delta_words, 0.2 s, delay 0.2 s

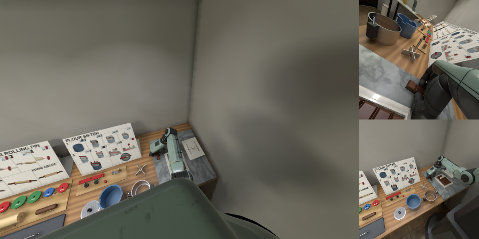R -173 899 439, 0 100 0, -97 0 -22, 9, tips 22 35 129, 24 74 131, 8 52 83, -13 48 74. Base. Head 67 47. Camera 916, 0 74 68, 100 0 0

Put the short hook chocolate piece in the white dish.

R up 14 close 9t500506498i501493497m500500493r500501495 B500500500 E500500
